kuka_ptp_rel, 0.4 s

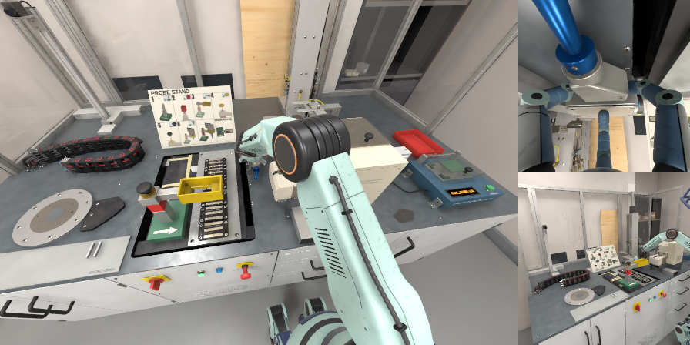R joints -17 42 81 -57 26 19, 691 128 907, 59 -17 -79, 62 72 31, 60, tips 0 -44 146, 36 22 145, -24 14 141. Torso joints 250. Base. Camera 52 198 1497, 66 -10 -74, -14 -99 0

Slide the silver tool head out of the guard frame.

PTP_REL {A1 -2.27, A2 -4.89, A3 10.11, A4 -9.67, A5 -0.75, A6 12.74}
GRIP(45.1)
SET_index({index_x 0.8, index_y -1.3, index_z -0.7})
SET_middle({middle_x -0.9, middle_y 0.5, middle_z 0.9})
